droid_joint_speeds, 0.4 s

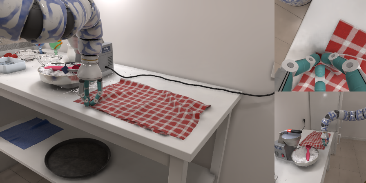R joints -4 -2 28 29 60 -34 26, 500 -264 18, -6 1 -100, 100 0 -6, 5, tips 0 -10 148, 10 5 148, -10 5 148. Torso joints 824. Camera -137 -893 406, 78 51 -36, 56 -83 3

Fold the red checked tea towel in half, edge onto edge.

[0.00, 0.00, 0.00, 0.00, 0.00, 0.00, -0.01, 0.75, 0.000, 0.070, -0.057, -0.087, -0.050, -0.087, 0.083, -0.048, -0.085, 0.000]
